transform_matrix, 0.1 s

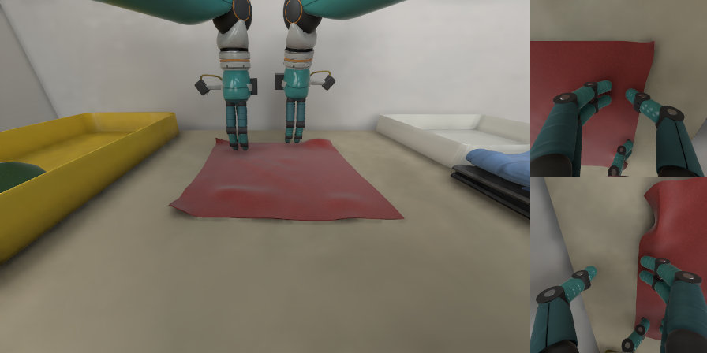R 679 -67 29, 24 0 -97, -97 0 -24, 61, tips 0 -40 145, 12 38 147, -12 38 147. L 616 58 17, 1 -1 -100, 100 0 1, 19, tips 0 18 145, 12 -17 146, -12 -18 146. Base. Head 0 29. Camera 186 0 157, 88 0 -48, 0 -100 0
right matrix: 0.000 -0.970 0.245 0.679 -1.000 0.000 0.001 -0.067 -0.001 -0.245 -0.970 0.029; gripper: 0.061; thumb: 0.000 -0.040 0.145; index: 0.012 0.038 0.147; middle: -0.012 0.038 0.147
left matrix: -0.003 1.000 0.015 0.616 1.000 0.003 -0.006 0.058 -0.006 0.015 -1.000 0.017; gripper: 0.019; thumb: 0.000 0.018 0.145; index: 0.012 -0.017 0.146; middle: -0.012 -0.018 0.146
base: 0.000 0.000 0.000
head: 0.002 0.500

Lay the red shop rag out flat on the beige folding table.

right matrix: 0.000 -0.970 0.244 0.680 -1.000 0.000 0.001 -0.067 -0.001 -0.244 -0.970 0.027; index: 0.012 0.039 0.147; middle: -0.012 0.038 0.146
left matrix: -0.002 1.000 0.013 0.616 1.000 0.002 -0.006 0.058 -0.006 0.013 -1.000 0.014; gripper: 0.021; thumb: 0.000 0.020 0.145; index: 0.012 -0.019 0.147; middle: -0.012 -0.017 0.147
head: 0.002 0.501
